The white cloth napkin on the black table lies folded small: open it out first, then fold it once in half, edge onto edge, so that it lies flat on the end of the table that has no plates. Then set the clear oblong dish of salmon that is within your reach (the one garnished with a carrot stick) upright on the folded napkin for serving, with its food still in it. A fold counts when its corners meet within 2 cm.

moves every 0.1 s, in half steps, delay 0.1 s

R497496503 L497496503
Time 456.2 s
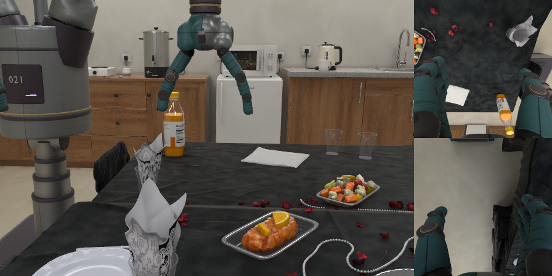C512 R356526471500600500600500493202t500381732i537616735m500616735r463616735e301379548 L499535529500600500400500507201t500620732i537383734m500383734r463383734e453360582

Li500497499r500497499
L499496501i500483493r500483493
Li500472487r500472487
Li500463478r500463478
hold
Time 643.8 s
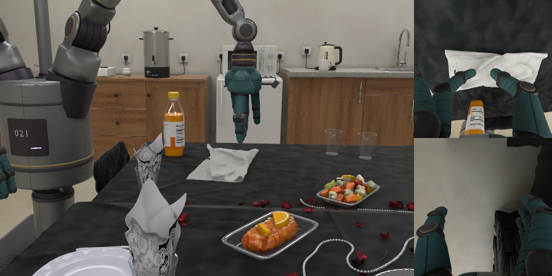C512 R356575471500600500600500493202t500381732i537616735m500616735r463616735e301428548 L531571602500600499476499403039t500535732i537336707m500468735r463336707e459398606

L485502454499536499500
L484502453499538499500
L485500454499538501500
L485500454499536501500
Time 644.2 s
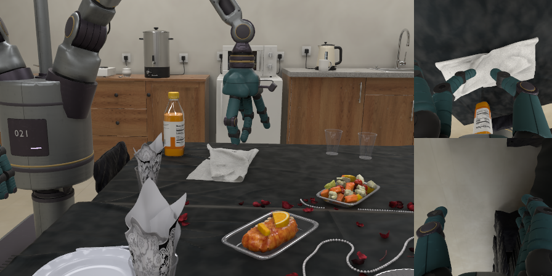C512 R356575471500600500600500493202t500381732i537616735m500616735r463616735e301428548 L528573590499600499447499415039t500535732i537336707m500468735r463336707e458399604

L487502455500536500500
L485502454499536499500
L484500453497536500500
L485500454499536501500
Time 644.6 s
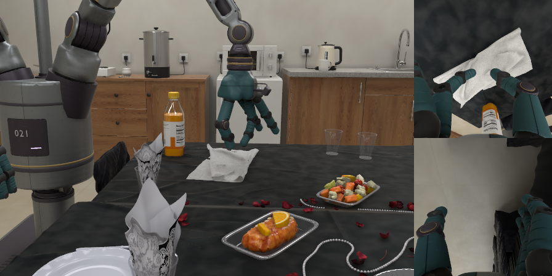C512 R356575471500600500600500493202t500381732i537616735m500616735r463616735e301428548 L525574581499600499428499431039t500535732i537336707m500468735r463336707e458400602

L485500454500536500500
L487502452500538500500
L485502454500538500500
L485502457499536501500
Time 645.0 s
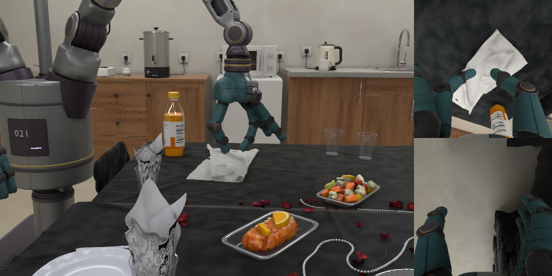C512 R356575471500600500600500493202t500381732i537616735m500616735r463616735e301428548 L522575570498600500410499457039t500535732i537336707m500468735r463336707e458402598

L485500454497536500500
L487500455499534499500
L488500462499528499500
L490498475500520500500
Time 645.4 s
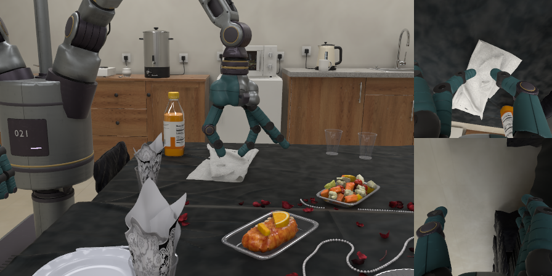C512 R356575471500600500600500493202t500381732i537616735m500616735r463616735e301428548 L520576561498600500402498479039t500535732i537336707m500468735r463336707e458403596

L495496487499512501500
hold
hold
L497496503499498499500
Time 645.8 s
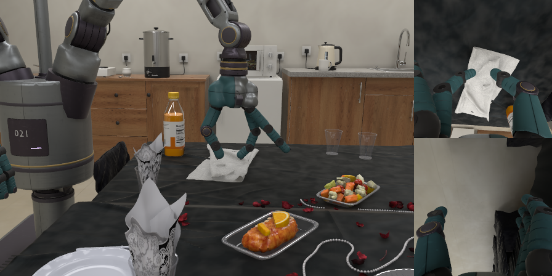C512 R356575471500600500600500493202t500381732i537616735m500616735r463616735e301428548 L519576557498600500401498490039t500535732i537336707m500468735r463336707e458404595

hold
hold
hold
hold
L500498503500492500500t500494500m500506500
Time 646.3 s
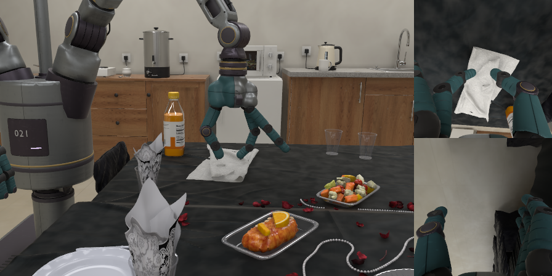C512 R356575471500600500600500493202t500381732i537616735m500616735r463616735e301428548 L519576558498600500401498489039t500535732i537336707m500468735r463336707e458403595

L503502503500484500500t500489500m500510500
L507504504500474500500t500493498i500502502m500510497r500503503
L509506505500466500500t500498500i500500499m500501500r500499500
L509506505500464500500t500497500i500500499m500502500
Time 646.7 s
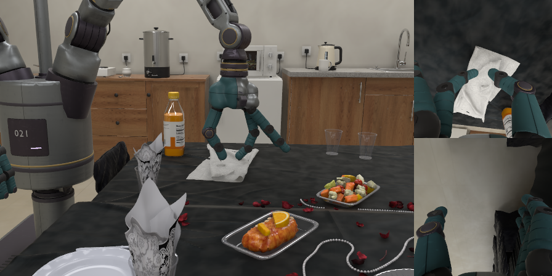C512 R356575471500600500600500493202t500381732i537616735m500616735r463616735e301428548 L520577558498600500402498478023t500528732i537336707m500476734r463336707e458405594

L507508507499464499500t500491497i500501501m500512496r500503502
L509508505499464499500t500499500i500499499m500501500r500501500
L510508507499464499500t500497499i500501501m500504499r500499499
L510506504499464499500t500491497i500505505m500512496r500499499
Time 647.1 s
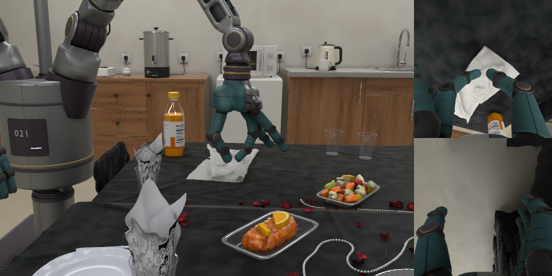C512 R356575471500600500600500493202t500381732i537616735m500616735r463616735e301428548 L522580559498600499412498452011t500523730i537336707m500483732r463342712e458407591

L509506505501464499500t500500501i500497497m500500501r500494494
L507508504501464499500t500495499i500498498m500507498r500498498
L506510503499466499500t500505503i500495495m500490504r500494494
L505514507499472499500t500504502r500490491e509518490
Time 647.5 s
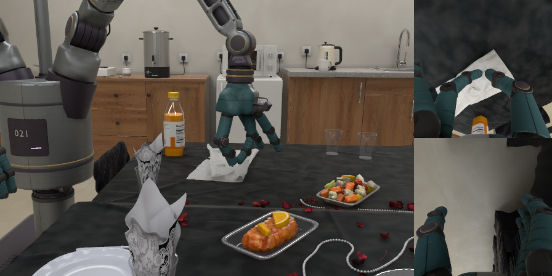C512 R356575471500600500600500493202t500381732i537616735m500616735r463616735e301428548 L524582559498600499429498430006t500520730i537339709m500486732r463344714e458409588

L502520507499480499500e512522490
L496526504r500494494e512524487
L490526502r500495495e509522487
L477514501e501510490
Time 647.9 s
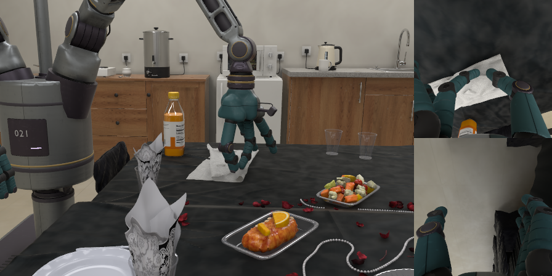C512 R356575471500600500600500493202t500381732i537616735m500616735r463616735e301428548 L525587560498600499440498420016t500523732i537336706m500479734r463339710e460413586

L467502500e493498493
L462494498e487492494
L460494499r500494494e485492492
L463496499e488494492
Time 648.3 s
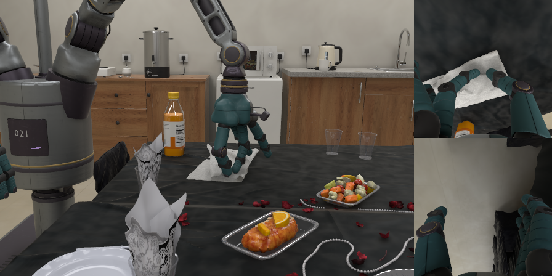C512 R356575471500600500600500493202t500381732i537616735m500616735r463616735e301428548 L519590559499600498440498420016t500524732i537336706m500479734r463340710e458412585

L463496499501500501500r500494494e488496492
L463496499
L463496499
L469496499
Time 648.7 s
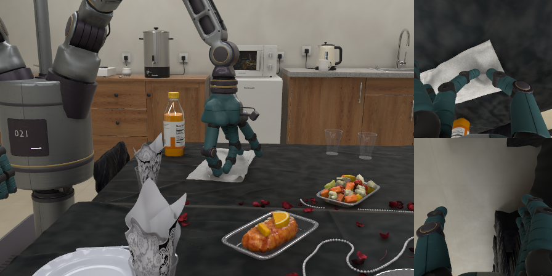C512 R356575471500600500600500493202t500381732i537616735m500616735r463616735e301428548 L512590559499600499440498420016t500524732i537336706m500479734r463340710e455409585

L479496500
L487496502
L494496500
hold
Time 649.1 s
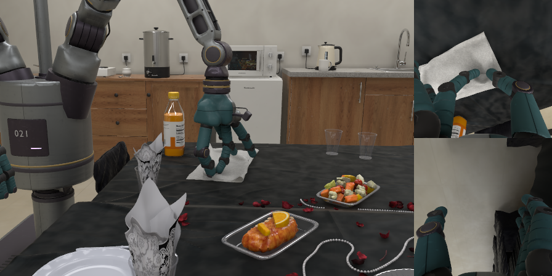C512 R356575471500600500600500493202t500381732i537616735m500616735r463616735e301428548 L507590559499600499440499420016t500524732i537336706m500479734r463340710e453407585

hold
L487496502
L475496501
L460494499
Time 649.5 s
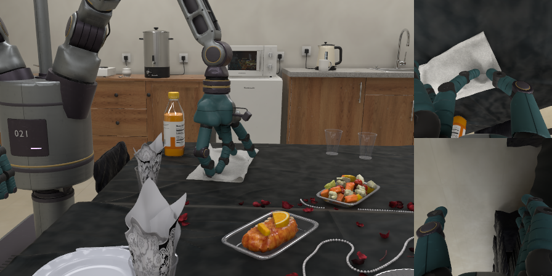C512 R356575471500600500600500493202t500381732i537616735m500616735r463616735e301428548 L506590559499600499440498420016t500524732i537336706m500479734r463340710e453407585

L453494498
L448496498
L446498500
L446498497
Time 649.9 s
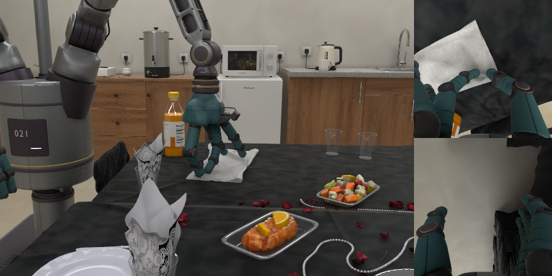C512 R356575471500600500600500493202t500381732i537616735m500616735r463616735e301428548 L497589558499600499440498420016t500524732i537336706m500479734r463340710e449404584

L448496498
L448496498
L449494499
L456476503
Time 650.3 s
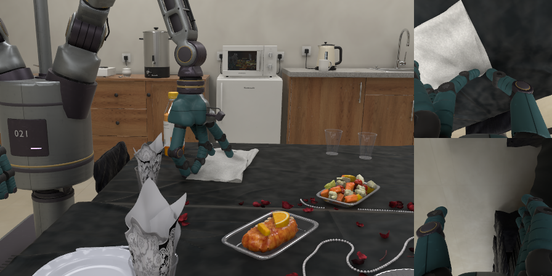C512 R356575471500600500600500493202t500381732i537616735m500616735r463616735e301428548 L486590557499600499440498420016t500524732i537336706m500479734r463340710e445401584

L468454511
L483438522
L493432531
L504434547
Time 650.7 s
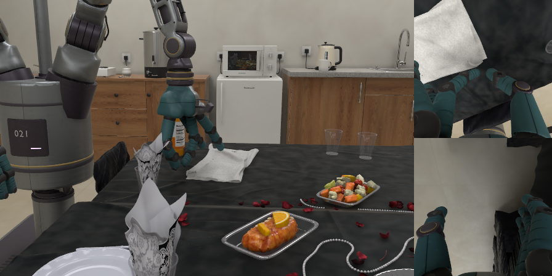C512 R356575471500600500600500493202t500381732i537616735m500616735r463616735e301428548 L479582559500600498440498420016t500524732i537336706m500479734r463340710e439394588

L514440556
L517454553
L515466540
L507480522
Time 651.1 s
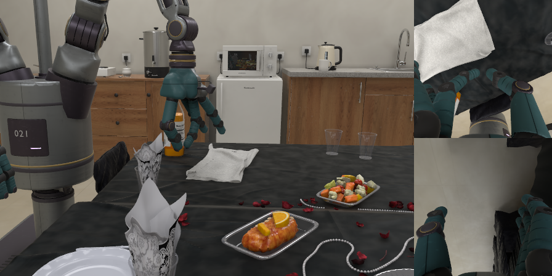C512 R356575471500600500600500493202t500381732i537616735m500616735r463616735e301428548 L481570569499600498440498420017t500524732i537336706m500479734r463340710e436385601

hold
hold
hold
hold
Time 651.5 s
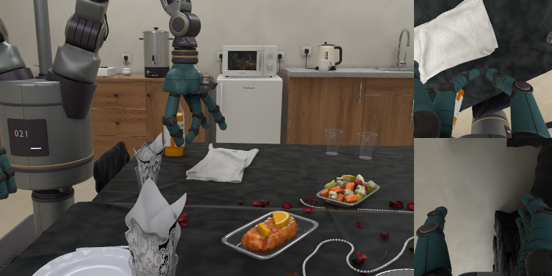C512 R356575471500600500600500493202t500381732i537616735m500616735r463616735e301428548 L482568572499600498440498420017t500524732i537336706m500479734r463340710e436384603

hold
hold
L500494503
hold
L497496503
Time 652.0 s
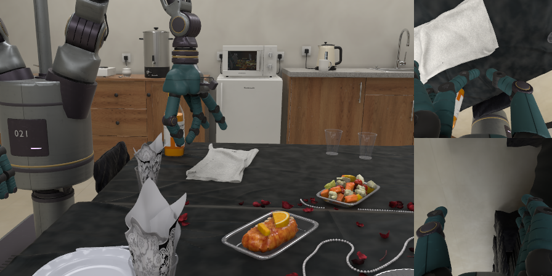C512 R356575471500600500600500493202t500381732i537616735m500616735r463616735e301428548 L482568572499600499440498420017t500524732i537336706m500479734r463340710e435384603

hold
hold
L500498500500506500500t500506500m500494500
L501500499500516500500t500511500m500489500
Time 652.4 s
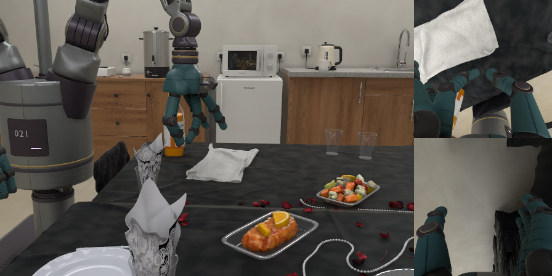C512 R356575471500600500600500493202t500381732i537616735m500616735r463616735e301428548 L482568572499600499440498420017t500524732i537336706m500479734r463340710e435384603

L503502497500526500500t500512500m500488500
L504502496499532499500t500508500m500492500
L504504496499534499500
L503504494500536500500
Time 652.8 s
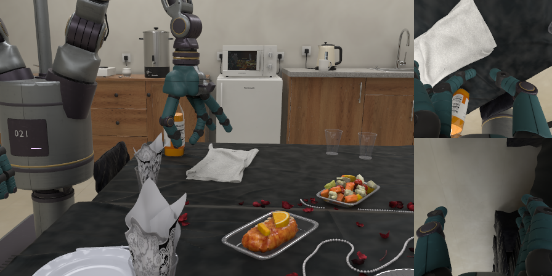C512 R356575471500600500600500493202t500381732i537616735m500616735r463616735e301428548 L483569571499600499427499431039t500535732i537336706m500467734r463340710e437385602

L505504494500536500500
L505504494500534500500
L504506496500534500500
L503506497500534500500
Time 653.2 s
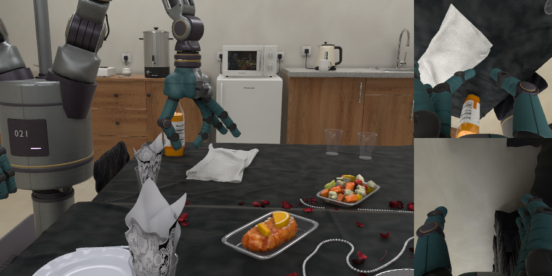C512 R356575471500600500600500493202t500381732i537616735m500616735r463616735e301428548 L485571569498600500410498456042t500536732i537336706m500466734r463340710e441387602

L504504496499534499500
L504504496499534499500
L504504496500534500500
L504504496500534500500
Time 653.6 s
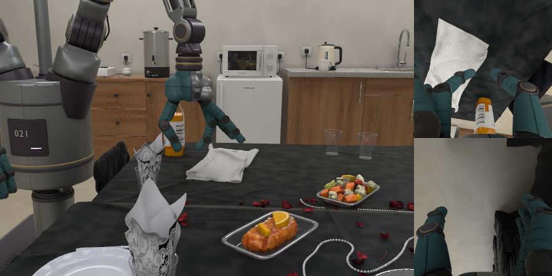C512 R356575471500600500600500493202t500381732i537616735m500616735r463616735e301428548 L485573568499600500402499478042t500536732i537336706m500466734r463340710e442389602

L504504496499534501500
L504504496499534501500
L506504497499534499500
L504504496499534499500
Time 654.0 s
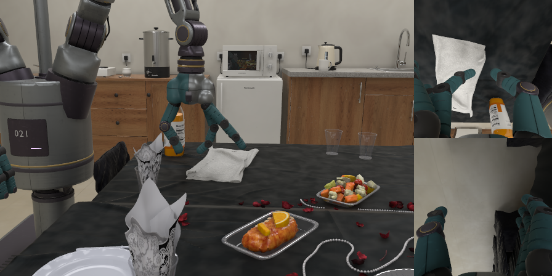C512 R356575471500600500600500493202t500381732i537616735m500616735r463616735e301428548 L487575566498600500400498507042t500536732i537336706m500466734r463340710e446391602

L503504494500534500500
L505504494500534500500
L503506494500534500500
L504506496499534499500
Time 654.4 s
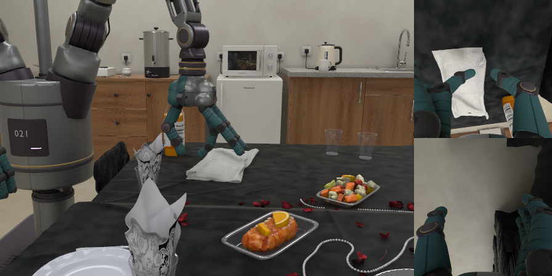C512 R356575471500600500600500493202t500381732i537616735m500616735r463616735e301428548 L488577565498600501405498530042t500536732i537336706m500466734r463340710e448392601

L504504496499534499500
L504504496499532499500
L503502497500526500500
L501500499500520500500
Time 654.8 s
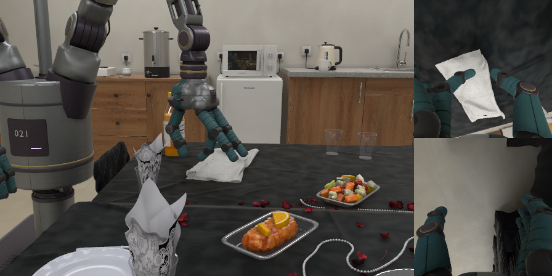C512 R356575471500600500600500493202t500381732i537616735m500616735r463616735e301428548 L489579564498600501416498553042t500536732i537336706m500466734r463340710e450394601

L500498500
hold
L499496501
hold
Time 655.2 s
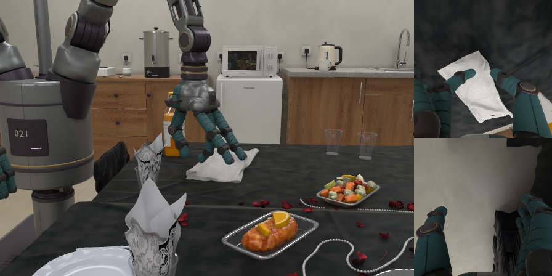C512 R356575471500600500600500493202t500381732i537616735m500616735r463616735e301428548 L489579563498600501421498561042t500536732i537336706m500466734r463340710e451395601

L499498504
L499512516499500499500
L500528527498502496500
L500538533497500494500
L501536531496500496500
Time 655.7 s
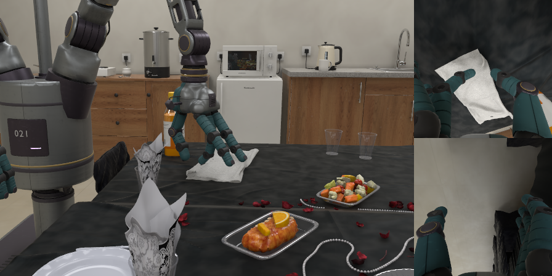C512 R356575471500600500600500493202t500381732i537616735m500616735r463616735e301428548 L490583566499600501421499561042t500536732i537336706m500466734r463340710e452396601

L500526521
L499516510
L499506501
L497502500
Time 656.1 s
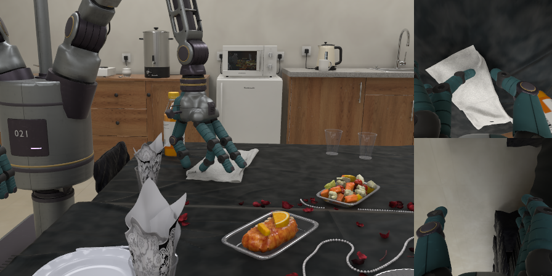C512 R356575471500600500600500493202t500381732i537616735m500616735r463616735e301428548 L490590570501600499421501561042t500536732i537336706m500466734r463340710e456400600

L492498500
L483496501
L479496500t500501500
L480496501
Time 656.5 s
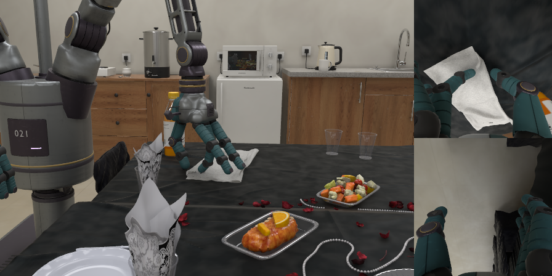C512 R356575471500600500600500493202t500381732i537616735m500616735r463616735e301428548 L488590570501600499421501561041t500536732i537336706m500466734r463340710e455399599

L482490499
L479482500
L474478498
L472480498
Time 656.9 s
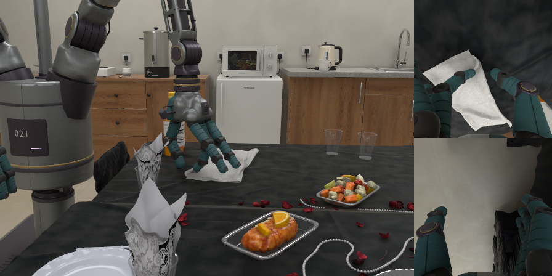C512 R356575471500600500600500493202t500381732i537616735m500616735r463616735e301428548 L484588569501600499421502561042t500537732i537336706m500466734r463340710e452396599

L472484498
L466488499
L463494499
L464502497
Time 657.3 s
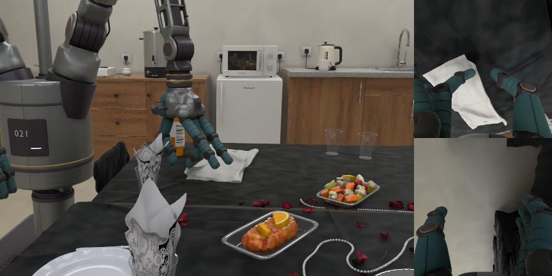C512 R356575471500600500600500493202t500381732i537616735m500616735r463616735e301428548 L478586569501600499421502561042t500537732i537336706m500466734r463340710e449394599

L464510497
L464512497
L463510499
L463504499
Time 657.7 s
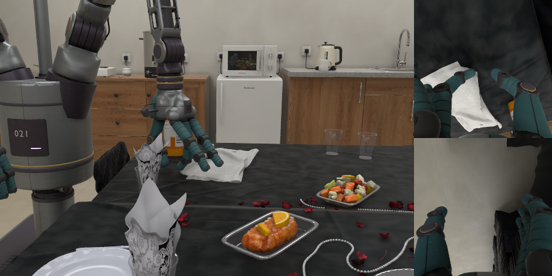C512 R356575471500600500600500493202t500381732i537616735m500616735r463616735e301428548 L471588568501600499421502561042t500537732i537336706m500466734r463340710e446395595

L473486500
L483468501
L489458501
L490462502
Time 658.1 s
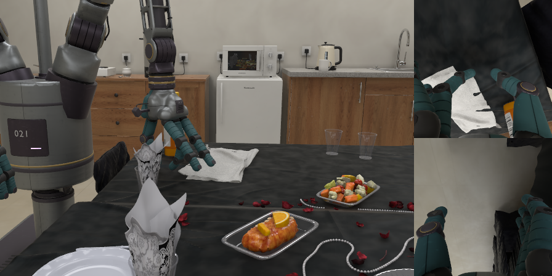C512 R356575471500600500600500493202t500381732i537616735m500616735r463616735e301428548 L466586568502600499421502561042t500537732i537336706m500466734r463340710e443392595

L493476502
hold
hold
L499496501
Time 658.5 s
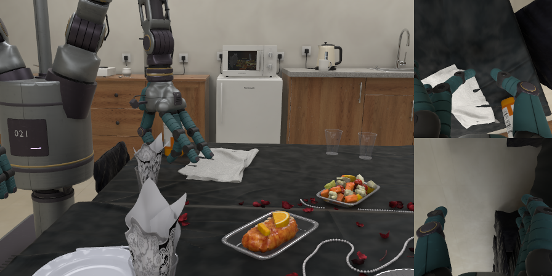C512 R356575471500600500600500493202t500381732i537616735m500616735r463616735e301428548 L465582567501600499421502561042t500537732i537336706m500466734r463340710e440389598

L503494503
L527496511
L556496521
L572496525
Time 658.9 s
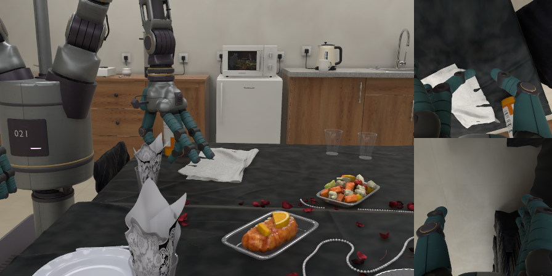C512 R356575471500600500600500494202t500381732i537616735m500616735r463616735e301428548 L467581568501600499421502561042t500537732i537336706m500466734r463340710e441389599

L573496526
L572496525
L565494524
L542494516
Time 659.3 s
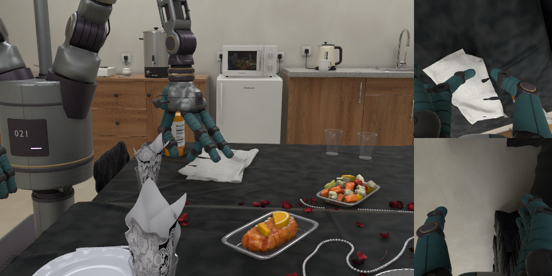C512 R356575471500600500600500493202t500381732i537616735m500616735r463616735e301428548 L484582574500600499421501561042t500537732i537336706m500466734r463340710e450392605

hold
hold
hold
hold
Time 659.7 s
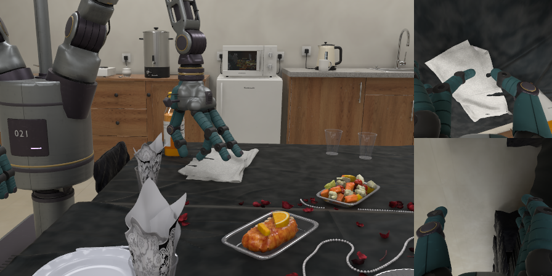C512 R356575471500600500600500493202t500381732i537616735m500616735r463616735e301428548 L488581575500600499421501561042t500537732i537336706m500466734r463340710e451392606

hold
hold
hold
L484510499
L473524497
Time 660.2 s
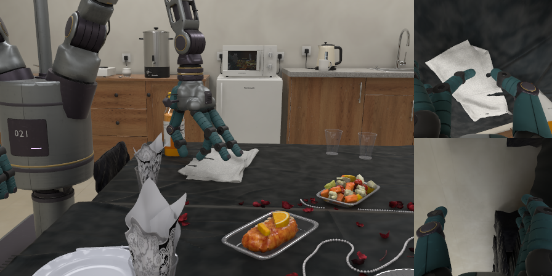C512 R356575471500600500600500493202t500381732i537616735m500616735r463616735e301428548 L487581575501600499421502561042t500537732i537336706m500466734r463340710e451393605

L466532496
L467528497
L480522501
L492516503
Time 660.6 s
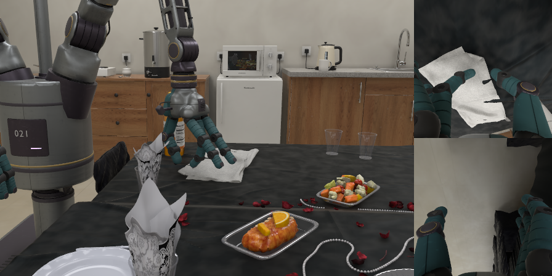C512 R356575471500600500600500493202t500381732i537616735m500616735r463616735e301428548 L482588574501600499421501561042t500537732i537336706m500466734r463340710e452395601

L497508503
L497500500
L490500496
L483500492
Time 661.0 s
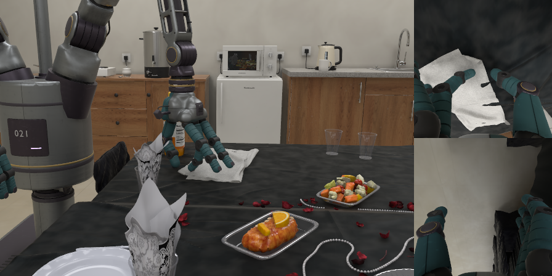C512 R356575471500600500600500493202t500381732i537616735m500616735r463616735e301428548 L481590574501600499421501561042t500536732i537336706m500466734r463340710e453397599

L478500488
L477498487
L478494488t500501501
L480488490
